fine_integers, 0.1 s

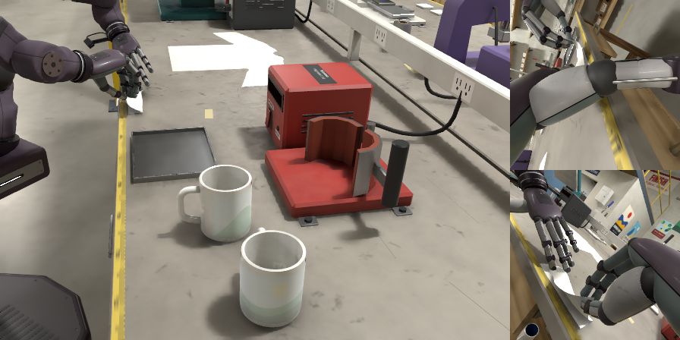R 277 390 930, 1 54 -84, 2 84 54, 0, tips 16 33 141, 22 46 142, 5 43 141, -12 42 136, -27 45 121. L 154 565 861, 44 19 -88, -66 73 -17, 114, tips 127 22 46, 24 -150 120, 3 -170 117, -18 -155 118, -41 -136 96. Camera 1119 -381 1366, -45 74 -50, 84 54 3
27739,38979,93010,300,30080,8766,0,1563,3310,14067,2241,4593,14248,456,4303,14107,-1235,4208,13604,-2741,4480,12070,15369,56517,86101,-10078,24489,96,11420,12660,2189,4612,2449,-14968,11959,347,-17027,11677,-1761,-15519,11838,-4146,-13600,9596

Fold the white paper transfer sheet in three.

28005,38712,92870,-286,29907,9789,0,1584,4875,13594,1937,3556,13774,475,3852,13867,-1232,4291,13600,-2741,4505,12071,15312,56580,85983,-10042,24538,255,11420,12681,2159,4625,2459,-14551,12323,457,-17096,11637,-1810,-15904,11362,-4146,-13680,9515
